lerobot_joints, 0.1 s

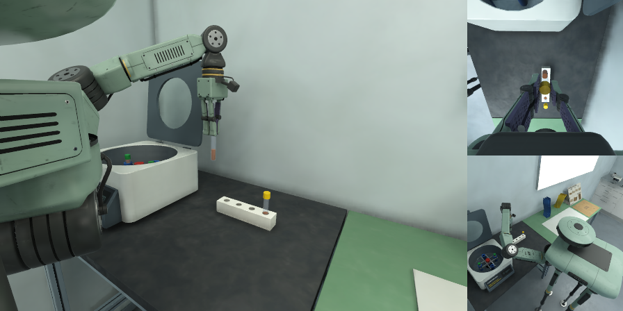R joints -52 114 67 91 64 110 51, 693 3 268, 0 0 -100, 98 -18 0, 18. Torso joints 616. Base. Camera 68 -323 385, 89 36 -27, 38 -92 2
{"j1.pos": -51.7, "j2.pos": 113.9, "j3.pos": 66.9, "j4.pos": 91.1, "j5.pos": 63.9, "j6.pos": 110.3, "j7.pos": 51.0, "grip.pos": 15, "t1.pos": 616.1, "forward.pos": 0.0, "left.pos": 0.0, "turn_left.pos": 0.0}

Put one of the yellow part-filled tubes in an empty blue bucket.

{"j1.pos": -54.6, "j2.pos": 113.5, "j3.pos": 66.3, "j4.pos": 88.8, "j5.pos": 65.2, "j6.pos": 112.2, "j7.pos": 56.0, "grip.pos": 0, "t1.pos": 616.1, "forward.pos": -0.2, "left.pos": -0.1, "turn_left.pos": 0.0}
